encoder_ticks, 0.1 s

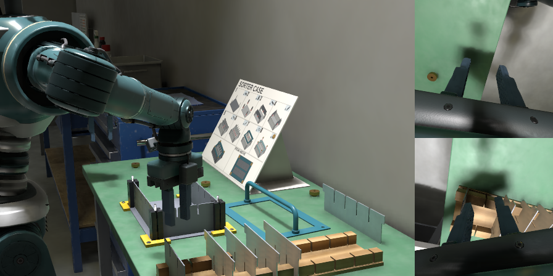R joints 71 101 -96 141 -107 72 -68, 235 -362 114, 0 0 -100, 94 34 0, 32. L joints 73 78 -85 137 -101 85 -40, 297 279 145, 0 0 -100, -99 17 0, 40. Torso joints 483. Base. Camera -229 -1357 529, 46 86 -23, 88 -48 -3
2860,3199,958,3647,831,2868,1276,32,2882,2933,1077,3611,901,3013,1598,40,483,0,0,2048

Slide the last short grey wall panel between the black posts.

2889,3269,924,3641,841,2855,1301,32,2883,2933,1078,3612,903,3015,1598,40,482,0,0,2048
